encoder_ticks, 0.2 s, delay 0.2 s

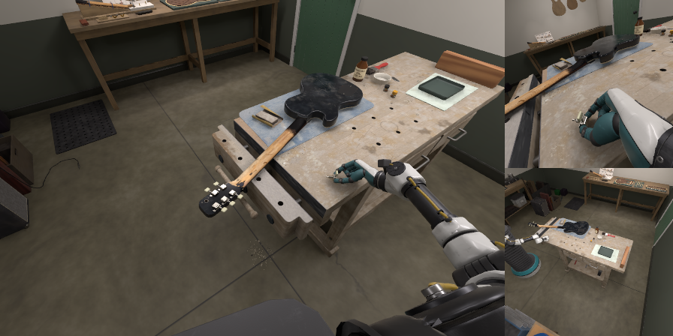R joints 0 52 75 100 -36 5, 477 -479 25, 35 68 -65, 89 -46 0, 7, tips 15 31 124, 16 62 125, 7 44 64, -10 41 57, -21 41 52. Torso joints 461. Base. Head -18 48. Camera 66 -31 661, 64 -20 -74, -31 -95 0
2051,2644,2903,3190,1643,2104,7,15,31,124,16,62,125,7,44,64,-10,41,57,-21,41,52,461,0,0,2048,1845,2593

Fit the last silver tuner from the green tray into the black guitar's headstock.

1979,2806,3005,3209,1628,2199,0,16,41,121,17,52,122,7,45,63,-11,43,56,-21,41,52,461,0,0,2048,1845,2593
